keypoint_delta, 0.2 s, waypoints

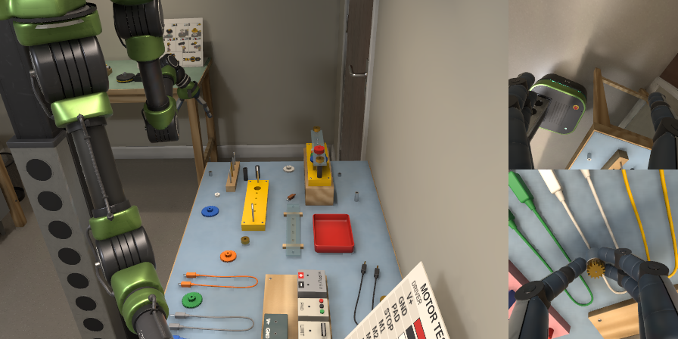R -161 817 295, -1 100 0, 42 0 91, 14, tips 0 -16 145, 12 14 146, -12 17 147. L -296 736 1672, -1 100 0, 96 1 26, 126, tips 0 75 145, 12 -74 147, -12 -74 147. Base. Camera 851, -3 51 86, 100 5 0

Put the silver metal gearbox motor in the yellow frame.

R501476501506500513494500487t500511496i500493497m500489496 B500500500
